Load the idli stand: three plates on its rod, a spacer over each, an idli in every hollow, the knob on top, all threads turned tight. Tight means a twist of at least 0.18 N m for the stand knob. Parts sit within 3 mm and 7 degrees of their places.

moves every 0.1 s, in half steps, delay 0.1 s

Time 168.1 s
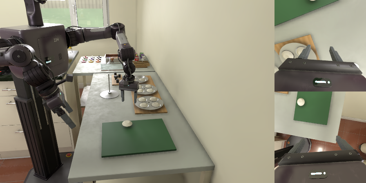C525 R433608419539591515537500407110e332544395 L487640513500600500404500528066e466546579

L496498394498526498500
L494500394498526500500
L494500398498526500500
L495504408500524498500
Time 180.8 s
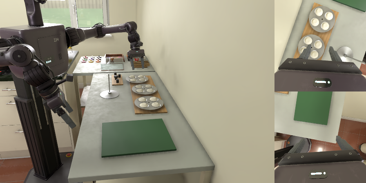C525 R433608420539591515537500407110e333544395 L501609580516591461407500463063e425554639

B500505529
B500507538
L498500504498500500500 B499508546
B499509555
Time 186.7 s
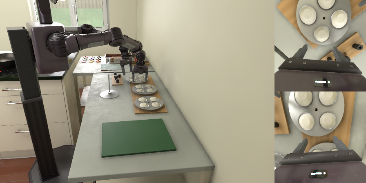C525 R504645615497598518599500515090e464548543 L480645657515598488439500421089e397555652

hold
hold
hold
R498504496 L496504498
R498512498 L496512496
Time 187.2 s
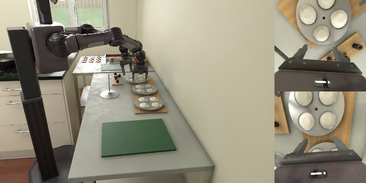C525 R505645615497598518599500515090e465548543 L480645656515598488439500421089e397555652

R496524500 L497524492
R492530503 L499530492
R494524503 L497526492
R494514503 L497516492
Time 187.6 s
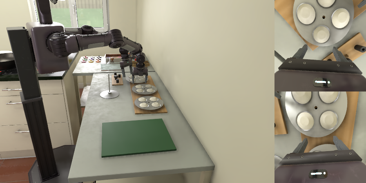C525 R504650615497598518599500514090e464551544 L480650656515598488439500421089e398558651

R492504503e494524515 L497506492
R490500503 L499500490
R490500503 L499498488
R491500505 L499498488
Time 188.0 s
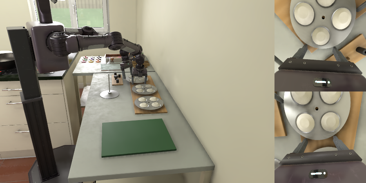C525 R503652617497598518599500515090e464554545 L481652654515598488439500421089e399559649

R491498505 L499498490
R491498505 L499496488
R489494505 L498494486
R489488505 L499486488
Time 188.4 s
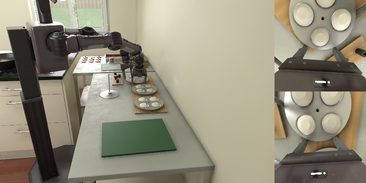C525 R503652617498598518599500513091e463554546 L481652653515598489440500420089e400559648

R491472505 L499470488
R491456505 L499456488
R491446505 L499450488
R489448505 L499450488
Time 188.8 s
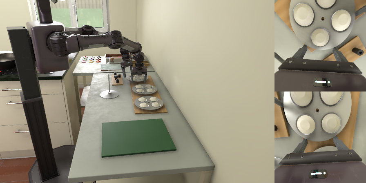C525 R503648617498598517599500513091e464551545 L482647653515598489440500420090e399556650

R491462507 L499464490
R491480505 L499480490
L499490488
L499494488
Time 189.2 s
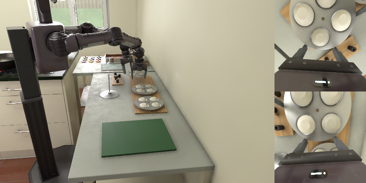C525 R503640617498598517599500513091e464547544 L482640653515598489440500420089e398552651

hold
R491494505
B500499499
B498493489
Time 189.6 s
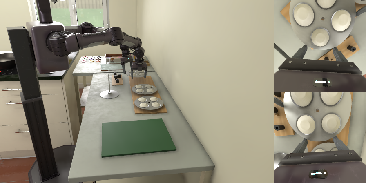C525 R503640617498598517599500513091e464547544 L482640653515598489440500420090e398552651

B493484471
B489475455
B487470448
B488472452
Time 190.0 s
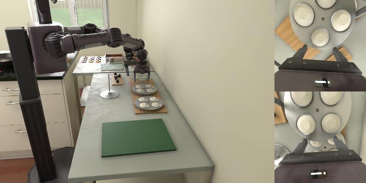C525 R510640595500599517600500503091e464547528 L492640633514598487433500426090e407552641

B492480466
B497491486
hold
hold
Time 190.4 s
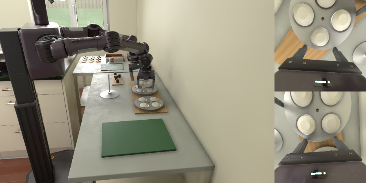C525 R514640571501598518600500495091e463547507 L500639610512598487427501432090e418552624

hold
hold
hold
hold
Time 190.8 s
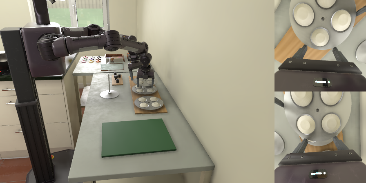C525 R514640574501599517600500495091e463547509 L500640613513598487427500432090e417552626

hold
hold
hold
hold
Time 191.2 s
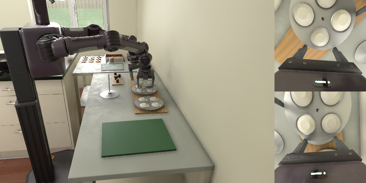C525 R514640573501598517600500495091e463547508 L500640613513598487427500432090e417552625

hold
R491494505 L494494487
R486490504 L488490485
R474480501504494500500 L476482483498502498500
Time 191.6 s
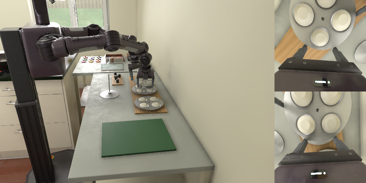C525 R514640573501598517600500495091e463547508 L499640612513598487427500432090e417552625

R459470497 L461472476498500498500
R443456491502492500500 L444456470498500498500
R430444484 L429444464498500500500
R423436483502490502500 L421436461498498500500
